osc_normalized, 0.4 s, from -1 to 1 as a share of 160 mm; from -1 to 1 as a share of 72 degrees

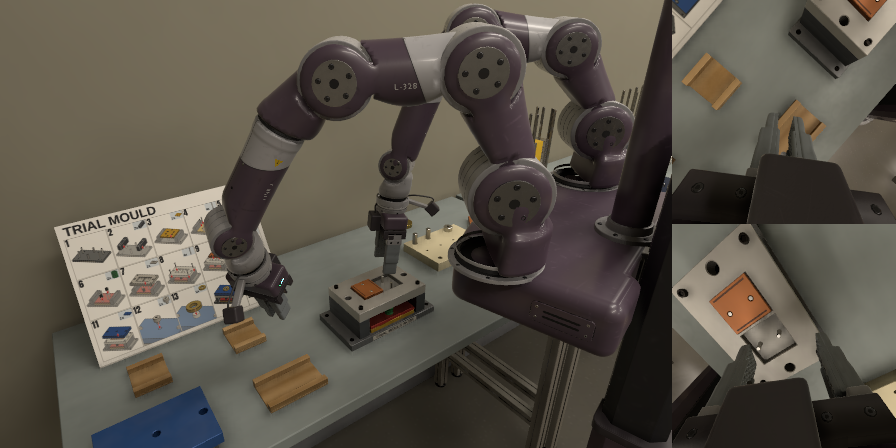R 369 44 126, 5 11 -99, 79 -61 -3, 68. L 393 335 148, 12 -39 -91, -96 -30 0, 14. Base. Camera -158 729 644, 63 -64 -44, -73 -68 -5

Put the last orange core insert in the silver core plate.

[-0.007, -0.510, -0.028, -0.006, 0.017, -0.216, -0.44, 0.000, 0.000, 0.000, 0.000, 0.000, 0.000, 0.70, 0.000, 0.000, 0.000]
